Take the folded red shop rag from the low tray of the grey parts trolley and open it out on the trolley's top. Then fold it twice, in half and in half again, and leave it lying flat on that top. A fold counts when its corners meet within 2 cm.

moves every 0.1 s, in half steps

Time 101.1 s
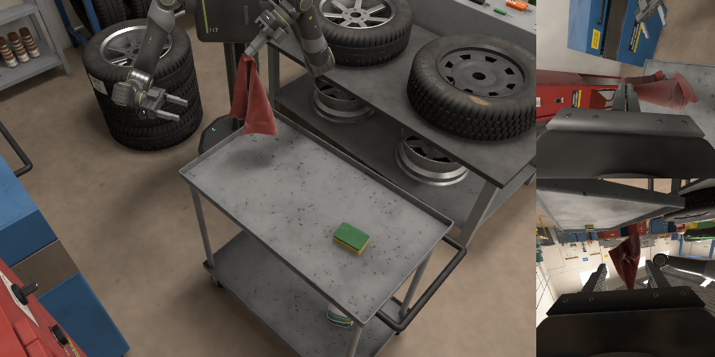C549 R423763555596518477524500597069e366787632 L483700543430562465538575554002e541733584

hold
hold
hold
hold
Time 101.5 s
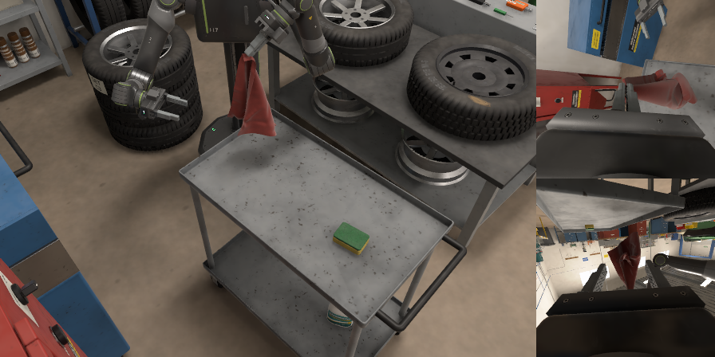C549 R423763555596518477524500597069e366787632 L483700543430562465538575554002e541733584

hold
hold
hold
hold
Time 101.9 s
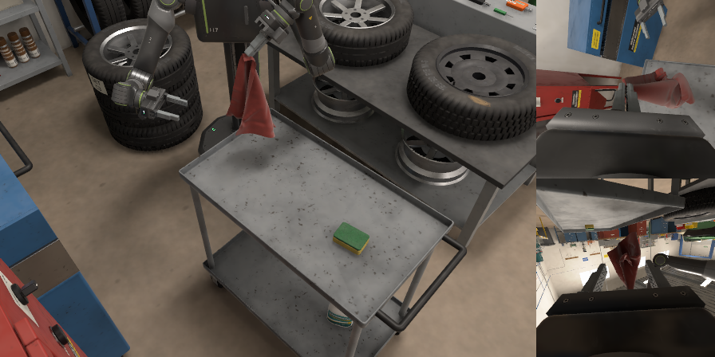C549 R423763555596518477524500597069e366787632 L483700543430562465538575554002e541733584

hold
hold
hold
hold
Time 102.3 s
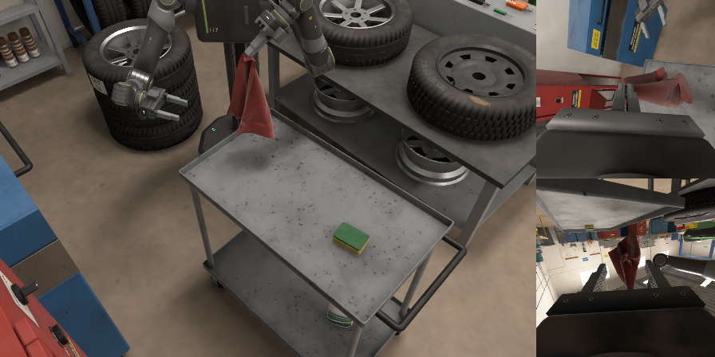C549 R423763555596518477524500597069e366787632 L483700543430562465538575554002e541733584

hold
hold
hold
hold
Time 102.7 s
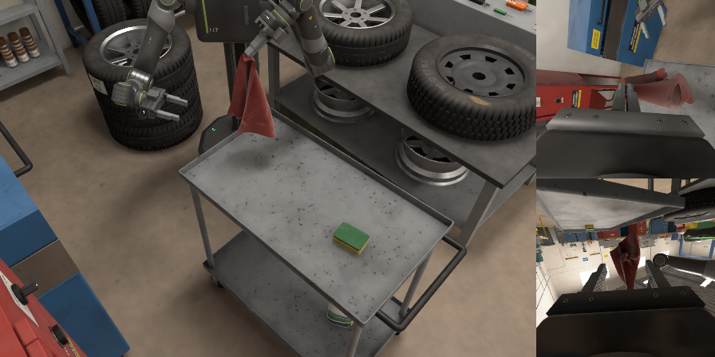C549 R423763555596518477524500597069e366787632 L483700543430562465538575554002e541733584

hold
hold
hold
hold
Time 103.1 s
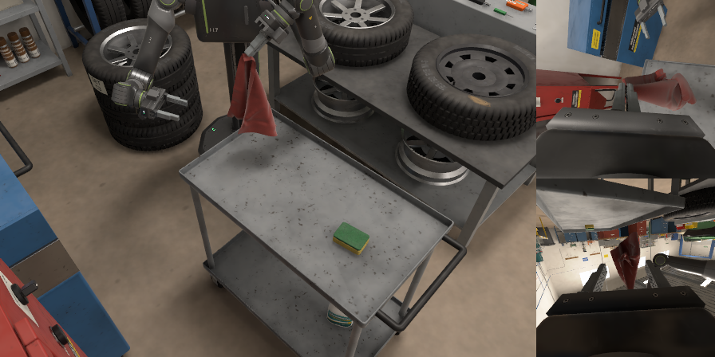C549 R423763555596518477524500597069e366787632 L483700543430562465538575554002e541733584

hold
hold
hold
hold
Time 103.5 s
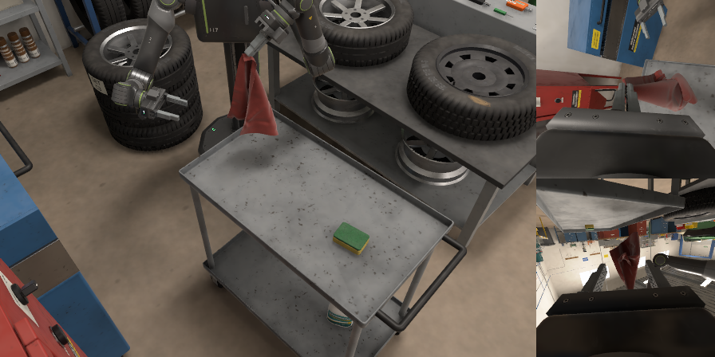C549 R423763555596518477524500597069e366787632 L483700543430562465538575554002e541733584

hold
hold
hold
hold
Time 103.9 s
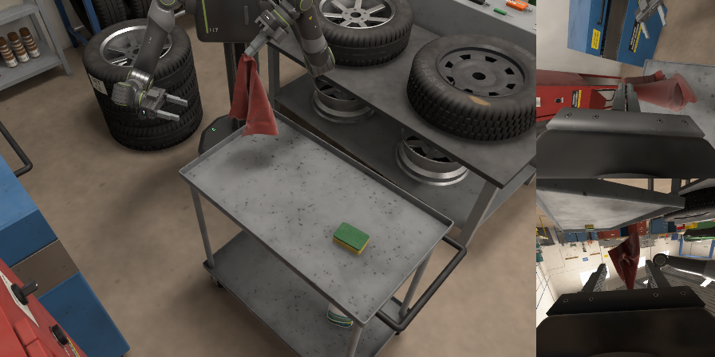C549 R423763555596518477524500597069e366787632 L483700543430562465538575554002e541733584

hold
hold
hold
hold
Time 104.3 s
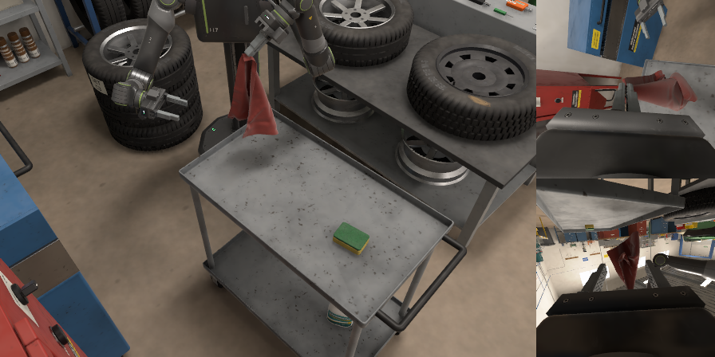C549 R423763555596518477524500597069e366787632 L483700543430562465538575554002e541733584

hold
hold
hold
hold
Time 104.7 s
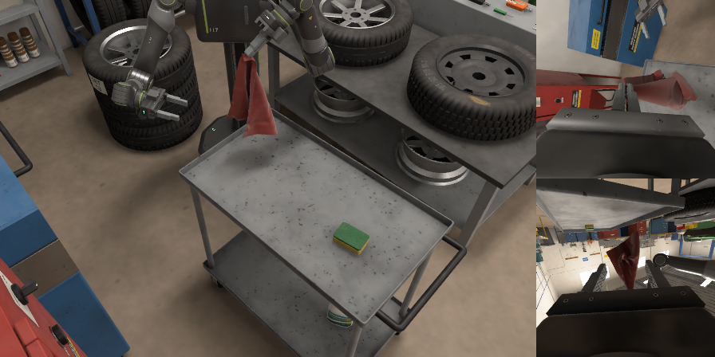C549 R423763555596518477524500597069e366787632 L483700543430562465538575554002e541733584

hold
hold
hold
hold
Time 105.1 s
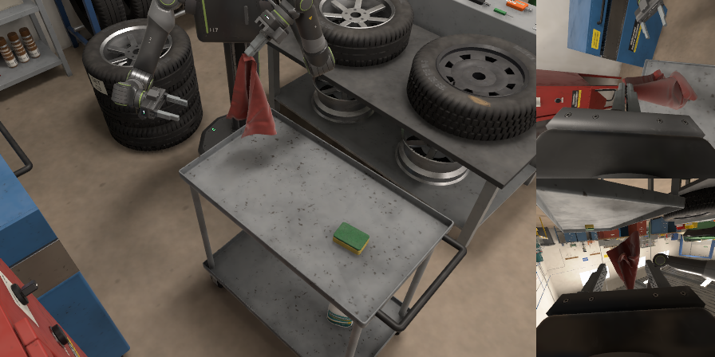C549 R423763555596518477524500597069e366787632 L483700543430562465538575554002e541733584

hold
hold
hold
hold
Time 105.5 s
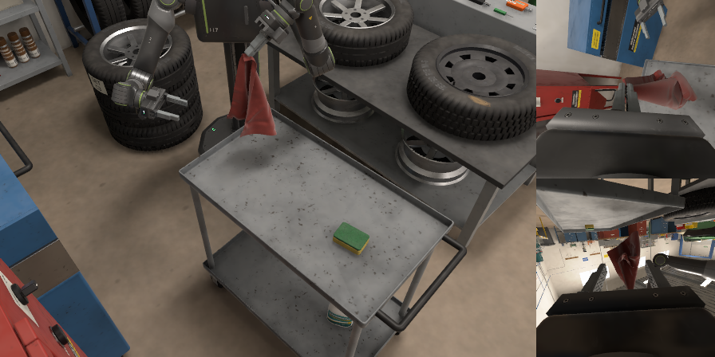C549 R423763555596518477524500597069e366787632 L483700543430562465538575554002e541733584

hold
hold
hold
hold
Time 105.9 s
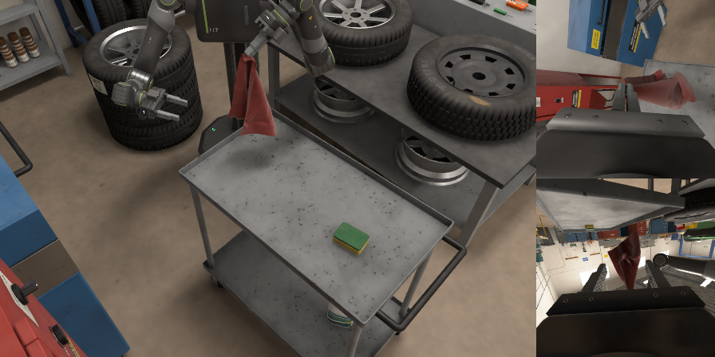C549 R423763555596518477524500597069e366787632 L483700543430562465538575554002e541733584

hold
hold
hold
hold
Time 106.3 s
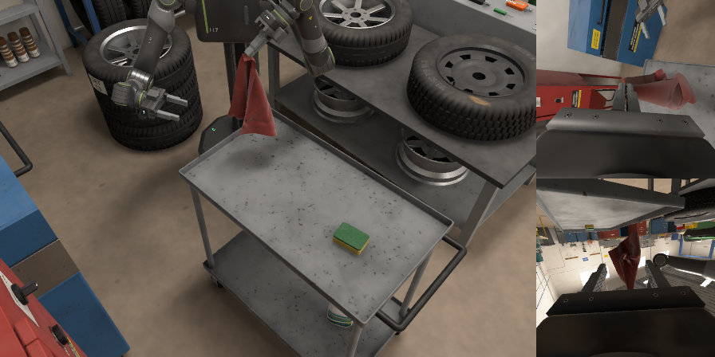C549 R423763555596518477524500597069e366787632 L483700543430562465538575554002e541733584

hold
hold
hold
hold
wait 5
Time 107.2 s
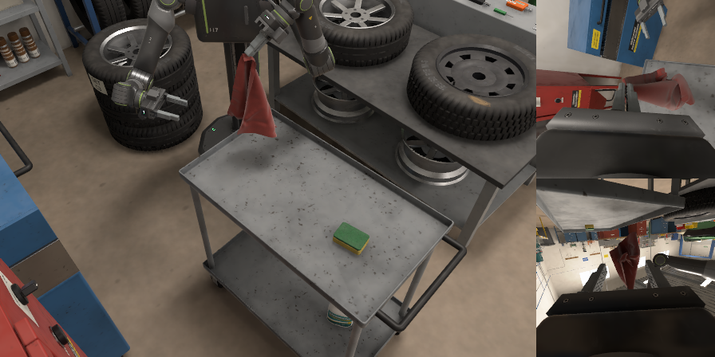C549 R423763555596518477524500597069e366787632 L483700543430562465538575554002e541733584

R514496496500496500500 L501498508498502500500
R525492489500490500496 L502498516496504500500
R536490484500488502500 L504498520496506500500
R542490483500486502494 L502498522498508500500
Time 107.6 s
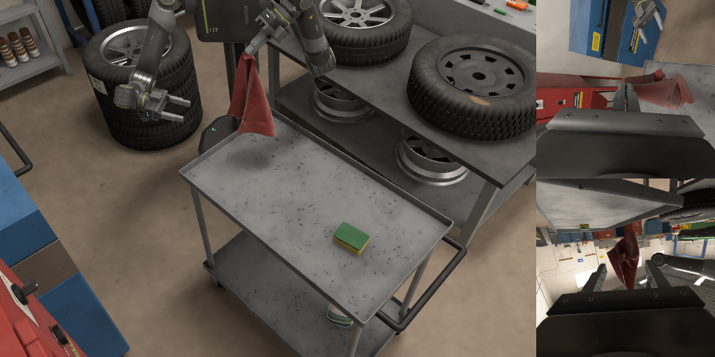C549 R428762552597518483518500598069e371786627 L483700546428561466540576552002e542733585

R544488481500484502500 L500498522498508500500
R544490479500484502496 L501498524496508500500
R544490481498484500500 L501498526496508500500
R544488481498484500497 L503498526496508500500
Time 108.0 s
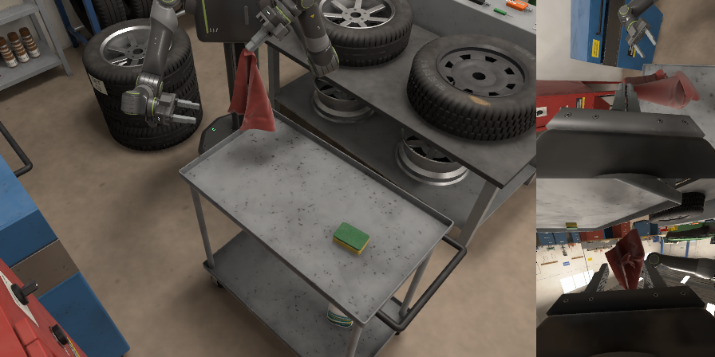C549 R438760547598519495505500600062e380781616 L483700550426560469543577548002e545734585

R544488481500484502500 L503498526496508500500
R544488481500484502500 L500500522496508500500
R542488481500484502500 L500498520498506500500
R540490481500486502496 L500498516498504500500
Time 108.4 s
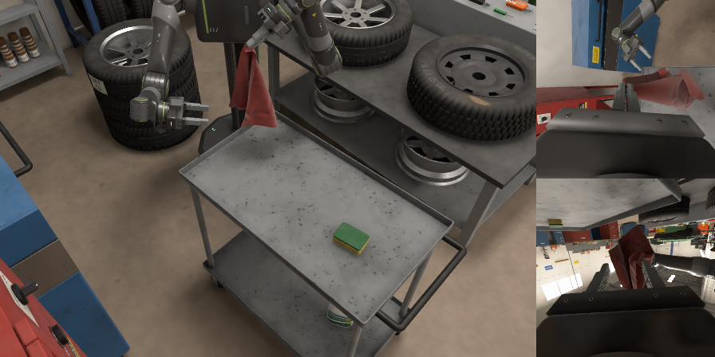C549 R448757542598520508492500600059e390773607 L484700555425559471545578543002e547735586

R535490486498488502500 L499498512
R527492491498490502500 L499498506500502500500
R513496494
hold
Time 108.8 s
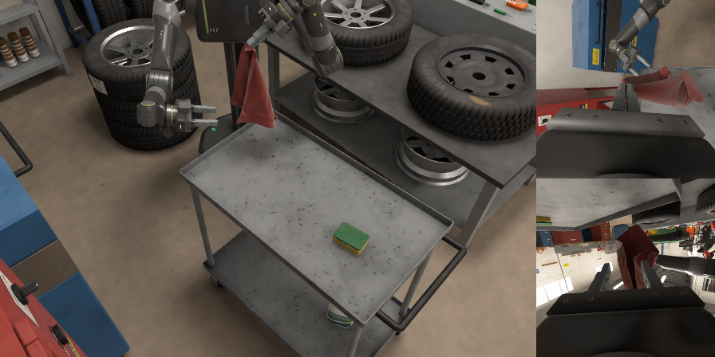C549 R454756539597521515485500599055e395766601 L484700556424559472545578543002e548735587

hold
hold
hold
hold
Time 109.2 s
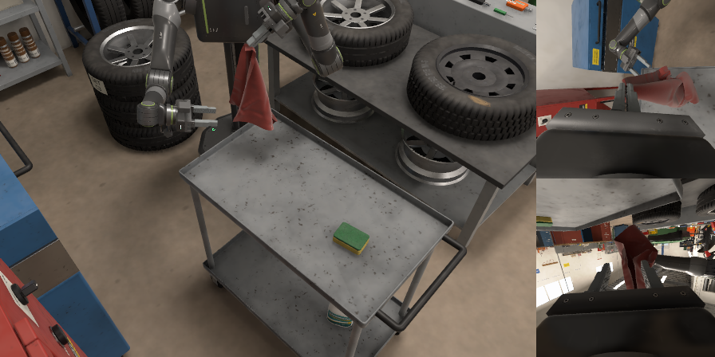C549 R454756539597521515485500599055e395766601 L484700556424559472545578543002e548735587

hold
R496498502
hold
hold
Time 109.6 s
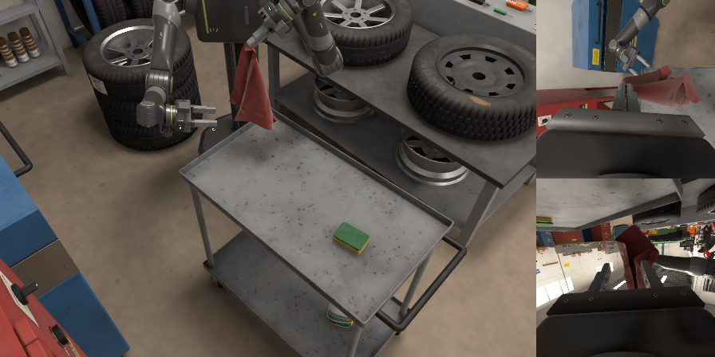C549 R454756539597521515485500599055e395766601 L484700556424559472545578543002e548735587

hold
hold
hold
R498498504
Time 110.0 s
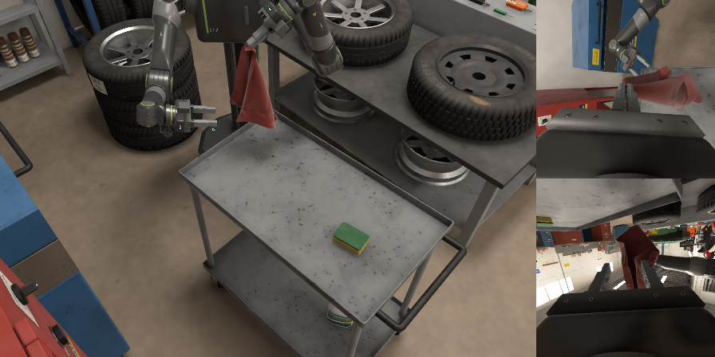C549 R454756539597521515485500599055e395766601 L484700556424559472545578543002e548735587

hold
hold
hold
hold
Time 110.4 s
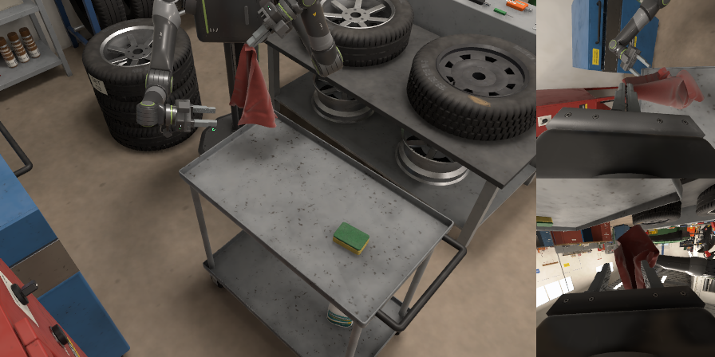C549 R454756539597521515485500599055e395766601 L484700556424559472545578543002e548735587

hold
hold
hold
hold
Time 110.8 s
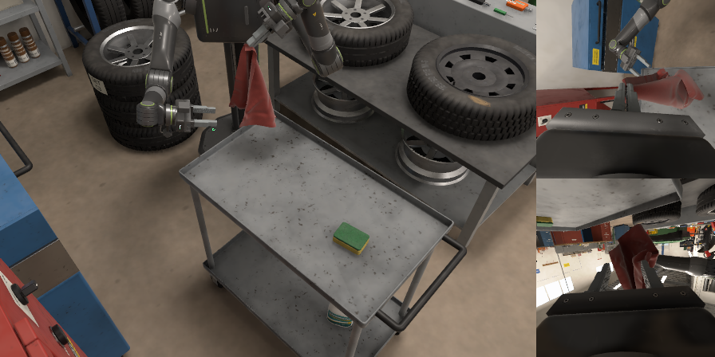C549 R454756539597521515485500599055e395766601 L484700556424559472545578543002e548735587

hold
hold
hold
hold
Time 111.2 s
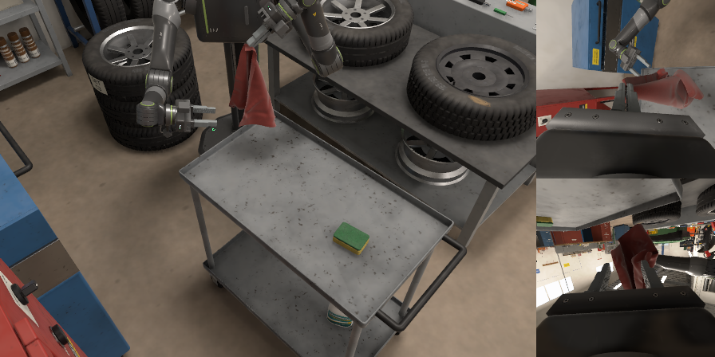C549 R454756539597521515485500599055e395766601 L484700556424559472545578543002e548735587

hold
hold
hold
hold
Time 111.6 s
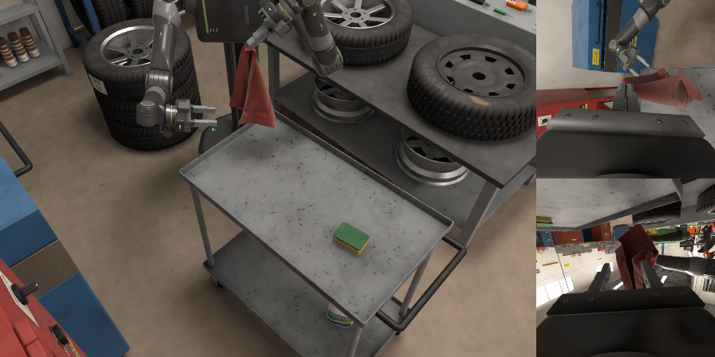C549 R454756539597521515485500599055e395766601 L484700556424559472545578543002e548735587

hold
hold
hold
hold
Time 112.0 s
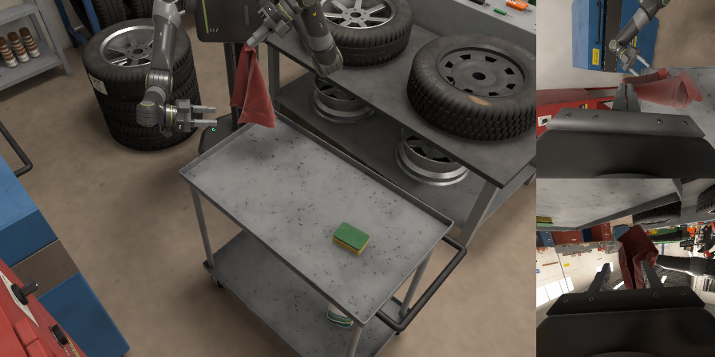C549 R454756539597521515485500599055e395766601 L484700556424559472545578543002e548735587

hold
hold
hold
hold
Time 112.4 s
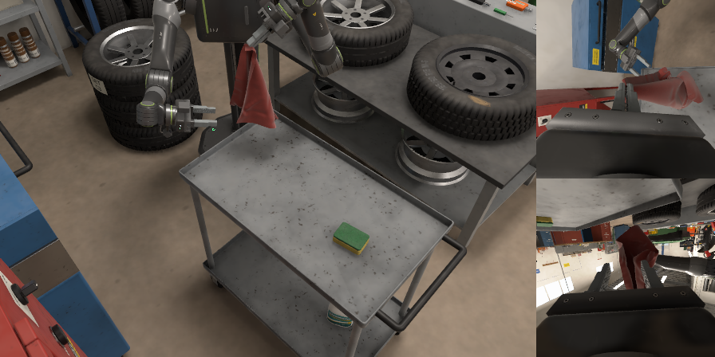C549 R454756539597521515485500599055e395766601 L484700556424559472545578543002e548735587

hold
hold
hold
hold
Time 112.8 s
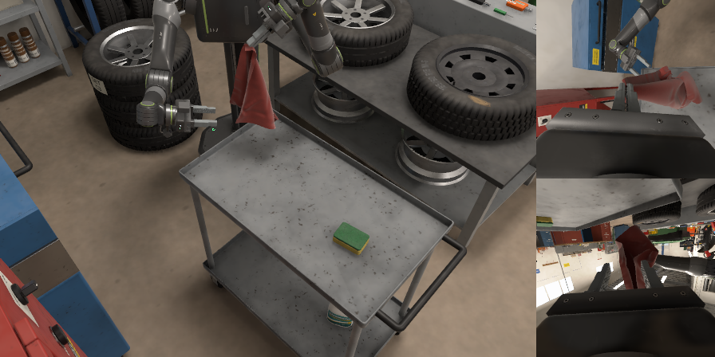C549 R454756539597521515485500599055e395766601 L484700556424559472545578543002e548735587

hold
hold
hold
hold
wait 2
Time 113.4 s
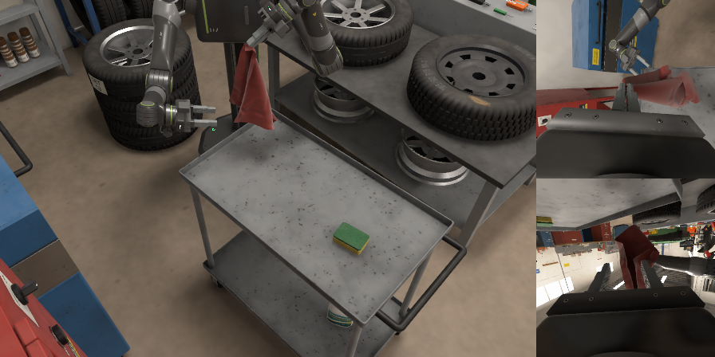C549 R454756539597521515485500599055e395766601 L484700556424559472545578543002e548735587

R511498505
R525500505500500500497
R535500506
R539500506
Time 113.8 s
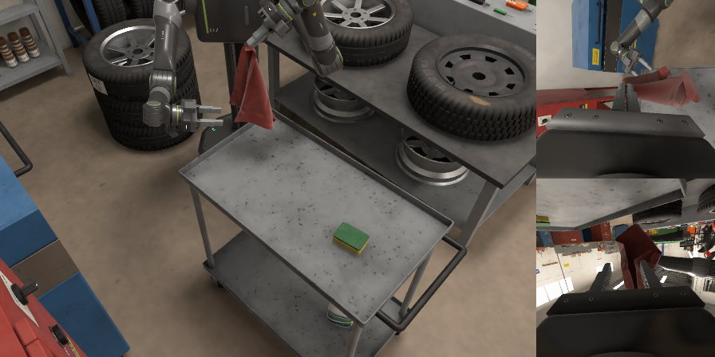C549 R460757540597521515485500599052e398767602 L484700556424559472545578543002e548735587

R543500505500500498497
R545502505500500498495
R545502507
R541500506
